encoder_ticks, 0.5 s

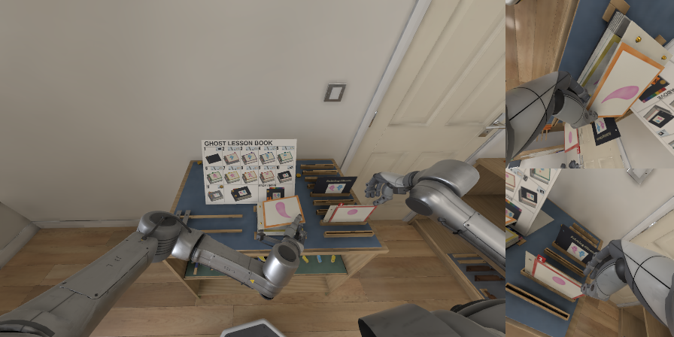R joints -22 62 20 135 48 -75 37, 424 -527 976, 0 0 -100, 98 -18 0, 18, tips 16 33 134, 25 68 135, 6 68 135, -12 69 131. L joints 59 5 -105 103 -11 -69 -76, 444 -264 891, 76 -65 8, 3 16 99, 0, tips 17 -41 134, 25 -58 136, 7 -57 134, -11 -47 60. Torso joints 758. Base. Head -12 41. Camera 136 -21 1464, 73 -15 -66, -20 -98 0
1798,2752,2273,3586,2592,1193,2464,18,16,33,134,25,68,135,6,68,135,-12,69,131,2717,2101,854,3218,1926,1263,1185,0,17,-41,134,25,-58,136,7,-57,134,-11,-47,60,758,0,0,2048,1914,2520

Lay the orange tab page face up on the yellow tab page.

1798,2752,2273,3586,2592,1193,2464,18,16,34,134,25,68,135,6,68,136,-12,69,131,2710,2101,848,3207,1917,1272,1190,0,14,-57,128,23,-48,131,7,-51,131,-11,-47,60,758,0,0,2048,1914,2520
